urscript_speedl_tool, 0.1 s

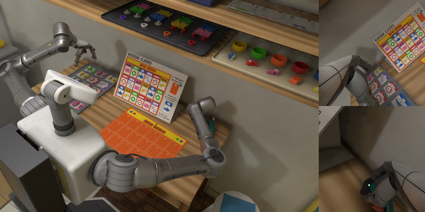R 341 1032 1046, 0 100 0, 30 0 95, 25, tips 15 29 134, 26 74 136, 7 67 135, -11 65 131. L -345 802 1210, 0 100 0, -61 0 -79, 104, tips 9 10 133, 26 -112 135, 7 -113 135, -11 -43 71. Base. Camera 1063, 6 68 74, 100 -9 0

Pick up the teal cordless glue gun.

speedl(in_tool([0.002, -0.040, -0.004, 0.00, -0.01, -0.74]), a=5) # right
rq_move(230) # right
set_thumb([0.010, 0.011, -0.010]) # right
set_index([0.000, 0.000, 0.000]) # right
set_middle([0.000, 0.000, 0.000]) # right
set_ring([0.000, 0.000, 0.000]) # right
speedl(in_tool([0.003, 0.001, -0.002, 0.00, 0.00, 0.00]), a=5) # left
rq_move(0) # left
set_thumb([0.000, 0.000, 0.000]) # left
set_index([0.000, 0.000, 0.000]) # left
set_middle([0.000, 0.000, 0.000]) # left
set_ring([0.000, 0.000, 0.000]) # left
set_base([0.000, 0.000, 0.00])
